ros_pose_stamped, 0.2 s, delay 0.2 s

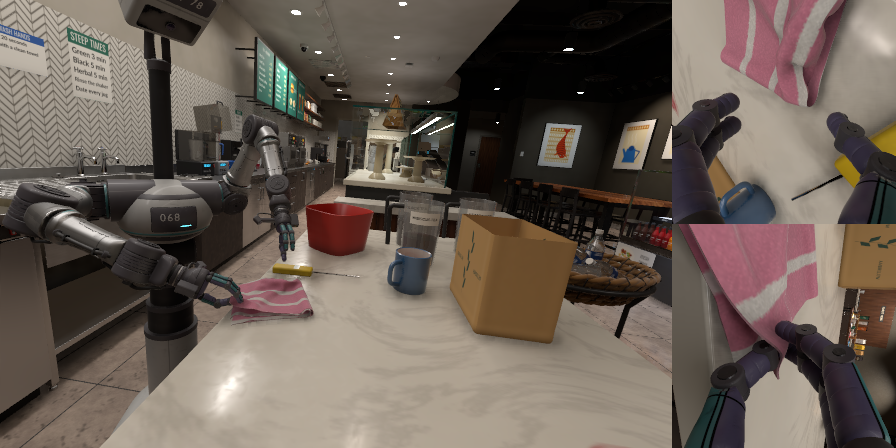R 497 26 904, 41 81 -41, 19 37 91, 0, tips 0 -3 98, 8 1 97, -8 2 99. L 411 175 945, 64 -19 -75, -72 21 -67, 49, tips 0 31 96, 8 -30 97, -8 -30 97. Camera 1007 -164 1176, -76 61 -22, 61 79 8
right_pose: {position: {x: 0.4966, y: 0.0259, z: 0.9035}, orientation: {x: 0.197, y: 0.817, z: 0.527, w: 0.126}}
right_gripper: {position: 0.0000}
right_thumb: {thumb_x: 0.0000, thumb_y: -0.0029, thumb_z: 0.0977}
right_index: {index_x: 0.0076, index_y: 0.0008, index_z: 0.0970}
right_middle: {middle_x: -0.0076, middle_y: 0.0023, middle_z: 0.0990}
left_pose: {position: {x: 0.4106, y: 0.1752, z: 0.9455}, orientation: {x: -0.559, y: 0.749, z: -0.284, w: 0.215}}
left_gripper: {position: 0.0492}
left_thumb: {thumb_x: 0.0000, thumb_y: 0.0307, thumb_z: 0.0961}
left_index: {index_x: 0.0076, index_y: -0.0299, index_z: 0.0966}
left_middle: {middle_x: -0.0076, middle_y: -0.0298, middle_z: 0.0967}

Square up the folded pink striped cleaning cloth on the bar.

right_pose: {position: {x: 0.4970, y: 0.0274, z: 0.8944}, orientation: {x: 0.203, y: 0.840, z: 0.488, w: 0.118}}
right_thumb: {thumb_x: 0.0000, thumb_y: 0.0158, thumb_z: 0.0864}
right_index: {index_x: 0.0076, index_y: -0.0113, index_z: 0.0905}
right_middle: {middle_x: -0.0076, middle_y: -0.0139, middle_z: 0.0903}
left_pose: {position: {x: 0.4107, y: 0.1752, z: 0.9455}, orientation: {x: -0.559, y: 0.749, z: -0.284, w: 0.215}}
left_gripper: {position: 0.0496}
left_middle: {middle_x: -0.0076, middle_y: -0.0296, middle_z: 0.0967}
